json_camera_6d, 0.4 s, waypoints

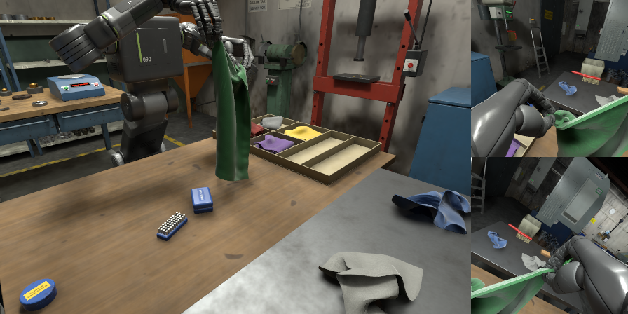R -54 -321 740, 37 92 10, 58 -14 -80, 0, tips 16 43 123, 18 58 126, 5 55 125, -13 50 122, -28 53 109. L 18 -289 879, 17 93 -34, -97 22 12, 0, tips 12 -43 122, 18 -58 126, 3 -56 126, -13 -49 122, -27 -51 109. Base. Camera 1272, -2 -91 -42
{"right": {"position": [-0.054, -0.321, 0.740], "rotation": [0.724, -0.355, 0.592, 0.584, -0.142, -0.800], "gripper": 0.000, "thumb": [0.016, 0.043, 0.123], "index": [0.018, 0.058, 0.126], "middle": [0.005, 0.055, 0.125], "ring": [-0.013, 0.050, 0.122], "little": [-0.028, 0.053, 0.109]}, "left": {"position": [0.018, -0.289, 0.879], "rotation": [-0.186, -0.307, -0.933, -0.968, 0.220, 0.121], "gripper": 0.000, "thumb": [0.012, -0.043, 0.122], "index": [0.018, -0.058, 0.126], "middle": [0.003, -0.056, 0.126], "ring": [-0.013, -0.049, 0.122], "little": [-0.027, -0.051, 0.109]}, "base": [0.000, 0.000, 0.000]}

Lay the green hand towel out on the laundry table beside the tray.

{"right": {"position": [-0.047, -0.321, 0.736], "rotation": [0.751, -0.310, 0.583, 0.567, -0.149, -0.810], "gripper": 0.000, "thumb": [0.019, 0.069, 0.110], "index": [0.020, 0.039, 0.119], "middle": [0.005, 0.048, 0.122], "ring": [-0.013, 0.050, 0.122], "little": [-0.028, 0.053, 0.109]}, "left": {"position": [0.001, -0.255, 0.885], "rotation": [-0.006, -0.443, -0.897, -0.957, 0.262, -0.123], "gripper": 0.000, "thumb": [0.019, -0.068, 0.110], "index": [0.019, -0.038, 0.118], "middle": [0.005, -0.046, 0.121], "ring": [-0.013, -0.050, 0.122], "little": [-0.027, -0.051, 0.109]}, "base": [0.000, 0.000, 0.000]}
